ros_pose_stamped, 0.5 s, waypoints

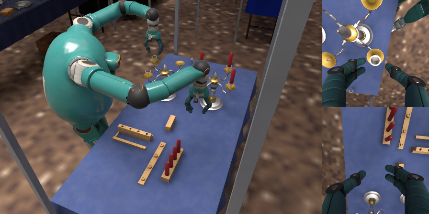R 498 -412 1012, 0 0 -100, -87 49 0, 43, tips 0 -31 145, 12 30 147, -12 30 146. L 421 156 1029, 0 0 -100, -84 54 0, 44, tips 0 31 145, 12 -30 147, -12 -30 146. Base. Camera 98 -1309 1883, 18 73 -66, 97 -25 -2
right_pose: {position: {x: 0.4975, y: -0.4118, z: 1.0116}, orientation: {x: -0.504, y: 0.864, z: -0.001, w: 0.002}}
right_gripper: {position: 0.0433}
right_thumb: {thumb_x: 0.0000, thumb_y: -0.0305, thumb_z: 0.1455}
right_index: {index_x: 0.0115, index_y: 0.0300, index_z: 0.1466}
right_middle: {middle_x: -0.0115, middle_y: 0.0298, middle_z: 0.1463}
left_pose: {position: {x: 0.4206, y: 0.1562, z: 1.0287}, orientation: {x: 0.482, y: -0.876, z: 0.002, w: 0.000}}
left_gripper: {position: 0.0442}
left_thumb: {thumb_x: 0.0000, thumb_y: 0.0313, thumb_z: 0.1454}
left_index: {index_x: 0.0115, index_y: -0.0298, index_z: 0.1469}
left_middle: {middle_x: -0.0115, middle_y: -0.0302, middle_z: 0.1465}
base: {forward: 0.0000, left: 0.0000, turn_left: 0.000}

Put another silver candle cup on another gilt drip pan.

right_pose: {position: {x: 0.4975, y: -0.4118, z: 1.0110}, orientation: {x: -0.504, y: 0.864, z: -0.001, w: 0.001}}
right_gripper: {position: 0.0441}
right_thumb: {thumb_x: 0.0000, thumb_y: -0.0302, thumb_z: 0.1453}
right_index: {index_x: 0.0115, index_y: 0.0307, index_z: 0.1467}
right_middle: {middle_x: -0.0115, middle_y: 0.0299, middle_z: 0.1462}
left_pose: {position: {x: 0.4208, y: 0.1572, z: 1.0427}, orientation: {x: 0.757, y: -0.653, z: -0.001, w: 0.000}}
left_gripper: {position: 0.0440}
left_thumb: {thumb_x: 0.0000, thumb_y: 0.0317, thumb_z: 0.1453}
left_index: {index_x: 0.0115, index_y: -0.0299, index_z: 0.1469}
left_middle: {middle_x: -0.0115, middle_y: -0.0301, middle_z: 0.1465}
base: {forward: -0.0001, left: -0.0001, turn_left: 0.000}
